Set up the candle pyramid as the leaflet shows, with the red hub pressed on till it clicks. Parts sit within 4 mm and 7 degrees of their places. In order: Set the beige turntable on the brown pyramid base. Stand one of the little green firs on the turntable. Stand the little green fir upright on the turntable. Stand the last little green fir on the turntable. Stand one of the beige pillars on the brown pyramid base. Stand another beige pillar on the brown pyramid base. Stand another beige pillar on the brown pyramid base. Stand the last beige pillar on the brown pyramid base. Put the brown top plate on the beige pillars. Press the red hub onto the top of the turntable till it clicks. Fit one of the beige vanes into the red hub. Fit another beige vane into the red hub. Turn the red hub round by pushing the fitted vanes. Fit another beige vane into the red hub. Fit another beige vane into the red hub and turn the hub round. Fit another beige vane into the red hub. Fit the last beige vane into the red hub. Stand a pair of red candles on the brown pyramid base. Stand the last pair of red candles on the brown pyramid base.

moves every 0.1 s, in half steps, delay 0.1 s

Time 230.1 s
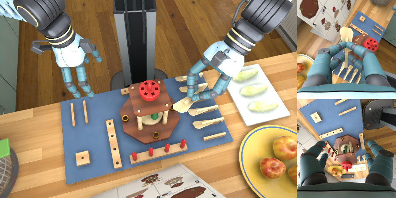C559 R457620342517599498507501600099t519442631i519558631m481558631r481442631e390586389 L525612324451580465429487569000t519505630i519494631m481490630r481510630e589580409

L419498513500480507500
L417500512500480507500
L418502510500480507500e469484478
L420502511502482508500
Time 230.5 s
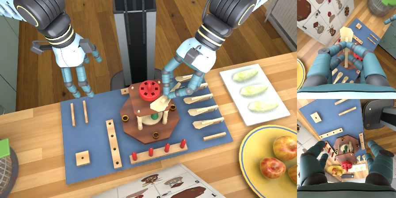C559 R457620342517599498507501600099t519442631i519558631m481558631r481442631e390586389 L510612325452578460421483559000t519505630i519494631m481490630r481510630e586579406

L430506510500484507500
L441510510500488507500
L457516508500490504500
L470518507500492504500
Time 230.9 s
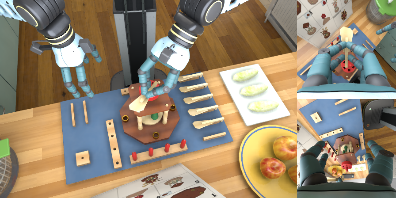C559 R457620342517599498507501600099t519442631i519558631m481558631r481442631e390586389 L497613327453576455417479551000t519505630i519494631m481490630r481510630e580576402

L484522507
L492524505
L498522503
L500518504
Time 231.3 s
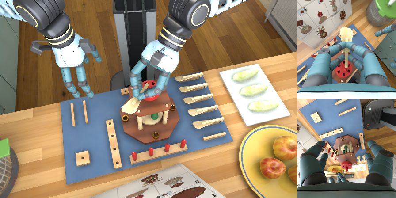C559 R457620342517598498507501600099t519442631i519558631m481558631r481442631e390586389 L493617327453575454415477548000t519505630i519494631m481490630r481510630e579577401

L500512504
L502506504
L501502503
hold
